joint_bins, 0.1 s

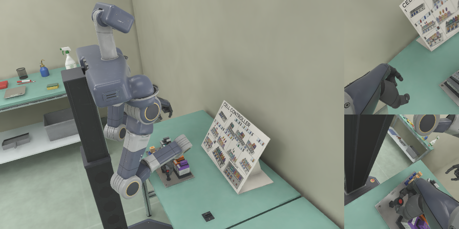R joints -20 -22 0 111 37 -88 -91, 189 -47 60, 1 1 -100, -34 94 0, 10, tips 15 29 124, 15 63 126, 6 45 63, -10 43 56, -22 42 50. L joints 27 -13 15 122 29 -82 -43, 330 322 145, 0 0 -100, -100 8 0, 24, tips 15 -19 124, 15 -73 125, 7 -43 74, -10 -40 66, -21 -39 59. Torso joints 681. Base. Camera -127 -1103 986, 29 82 -49, 92 -38 -9

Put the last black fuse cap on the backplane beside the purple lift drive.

128 128 128 127 128 129 127 0 128 128 128 128 128 128 128 128 128 128 128 128 128 128 128 128 128 128 128 128 128 128 64 128 128 128 128 128 128 128 128 128 128 128 128 128 128 128 128 128 128 128
